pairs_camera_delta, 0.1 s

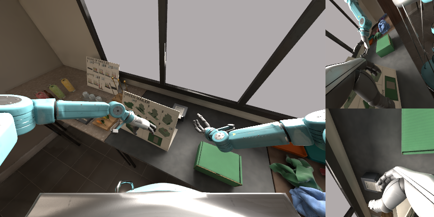R 213 64 666, -29 -72 62, 0 65 76, 46, tips 15 16 124, 21 78 125, 4 77 125. L -105 141 621, 0 66 75, -100 3 -3, 83, tips 15 2 124, 21 -95 126, 4 -96 125. Base. Head 0 49. Camera 1600, 0 -66 -75

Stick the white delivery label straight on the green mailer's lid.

R: position x=+2 y=+1 z=+0 rotation rx=+0.0 ry=-0.1 rz=+0.1 grip=-1 thumb thumb_x=+0 thumb_y=+0 thumb_z=+0 index index_x=+0 index_y=+0 index_z=+0 middle middle_x=+0 middle_y=+1 middle_z=+1 | L: position x=+2 y=+0 z=-1 rotation rx=+0.0 ry=-0.1 rz=+0.2 grip=+1 thumb thumb_x=+0 thumb_y=-1 thumb_z=+0 index index_x=+0 index_y=+0 index_z=+0 middle middle_x=+1 middle_y=-1 middle_z=+0 | base forward=+3 left=+16 turn_left=+2.3
